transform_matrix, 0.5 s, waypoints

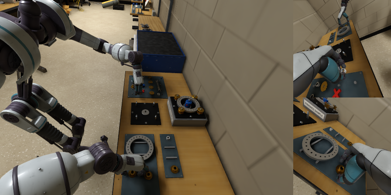R 554 -432 830, -1 0 -100, 99 12 -1, 46, tips 21 25 153, 34 91 154, 9 91 154. L 572 130 861, 0 0 -100, -32 95 0, 10, tips 21 -41 153, 33 -74 154, 9 -69 153. Base. Camera 548 -707 1554, 9 74 -66, 100 -5 8
right matrix: -0.123 0.992 -0.010 0.554 0.992 0.123 0.002 -0.432 0.003 -0.010 -1.000 0.830; gripper: 0.046; thumb: 0.021 0.025 0.153; index: 0.034 0.091 0.154; middle: 0.009 0.091 0.154
left matrix: -0.946 -0.324 0.001 0.572 -0.324 0.946 -0.001 0.130 0.000 -0.002 -1.000 0.861; gripper: 0.010; thumb: 0.021 -0.041 0.153; index: 0.033 -0.074 0.154; middle: 0.009 -0.069 0.153
base: 0.000 0.000 0.000

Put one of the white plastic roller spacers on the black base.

right matrix: -0.123 0.992 -0.010 0.554 0.992 0.123 0.003 -0.433 0.005 -0.010 -1.000 0.830; thumb: 0.022 0.024 0.153
left matrix: -0.990 -0.143 -0.007 0.573 -0.143 0.990 0.000 0.032 0.007 0.001 -1.000 0.890; gripper: 0.000; thumb: 0.022 -0.050 0.151; index: 0.032 -0.067 0.153; middle: 0.009 -0.067 0.153
